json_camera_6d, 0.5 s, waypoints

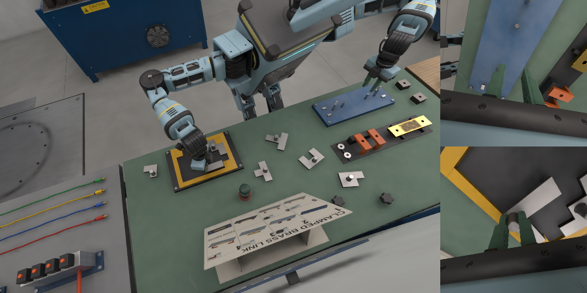R -65 90 934, 12 51 85, 15 -86 49, 17. L 648 -261 949, 10 50 86, 50 72 -48, 28. Base. Camera 1754, -10 -50 -86
{"right": {"position": [-0.065, 0.090, 0.934], "rotation": [-0.982, -0.072, 0.177, 0.152, -0.856, 0.494], "gripper": 0.017}, "left": {"position": [0.648, -0.261, 0.949], "rotation": [0.858, -0.482, 0.178, 0.503, 0.718, -0.480], "gripper": 0.028}, "base": [0.000, 0.000, 0.000]}

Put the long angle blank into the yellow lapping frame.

{"right": {"position": [-0.062, 0.097, 0.944], "rotation": [-0.981, -0.071, 0.179, 0.152, -0.857, 0.493], "gripper": 0.000}, "left": {"position": [0.648, -0.262, 0.949], "rotation": [0.858, -0.481, 0.178, 0.503, 0.718, -0.481], "gripper": 0.028}, "base": [0.000, 0.000, 0.000]}
